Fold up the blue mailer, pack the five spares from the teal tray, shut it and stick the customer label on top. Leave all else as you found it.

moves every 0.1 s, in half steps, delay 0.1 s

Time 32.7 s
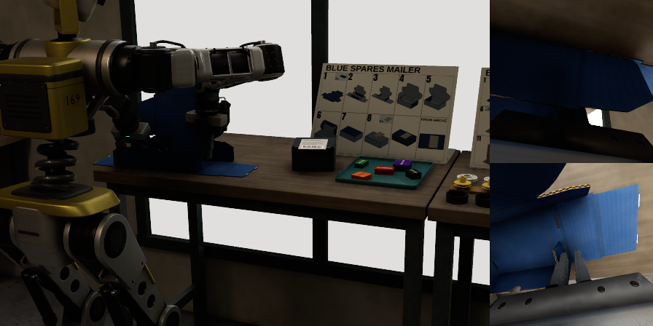C516 R465628721492600503592509461013e510553661 L418633750523583551409500541002e341559739

R435502489
R450490479
R475474486 L498516499
R508456502501500504500 L498516499
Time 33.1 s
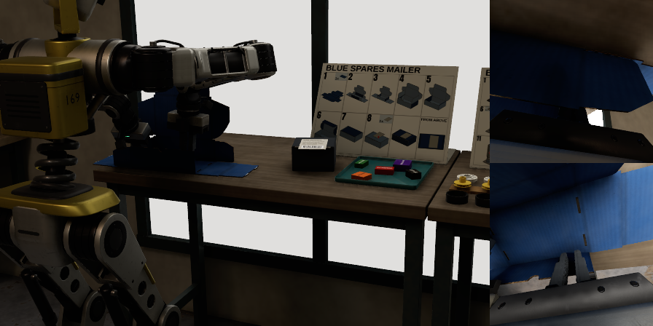C516 R453626719492600503592508461013e505553667 L418633750524583551409500542002e341559739

R536444511503500509500
R561452512507500519500
R576478504512500531500
R584502500517500541500e549528406
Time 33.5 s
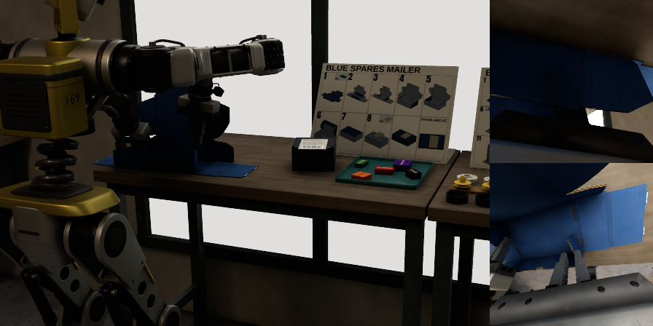C516 R461616721482598507590519462014e510549661 L418633750524583551409500542002e341559739

R586514505520500546500e540532410
R585522517520500546500e522544436 Le500506500
R577532528520500546500
R569536534518500543500
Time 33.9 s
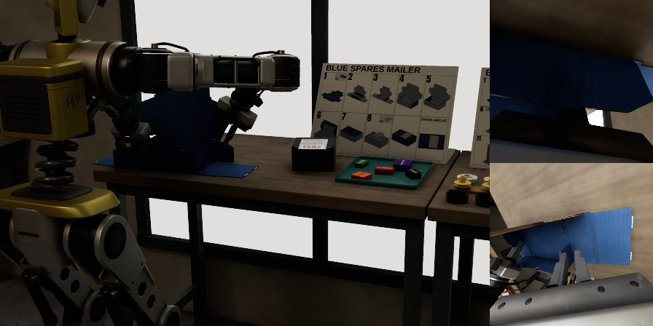C516 R479619723451585520578553467014e519557643 L418633750524583551409500542002e341559739

R564540538518500539500
R557534547514500531500
R541528558507500517500
R523522570505500506500
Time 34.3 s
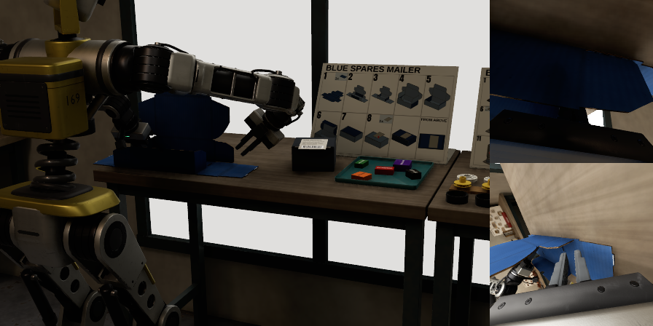C516 R492626731431567528561575473014e515569646 L418633750524583551409500542002e341559739

R480516561502500501500
R440510540e484502526
R439506502501502498500
R466502467503504497500
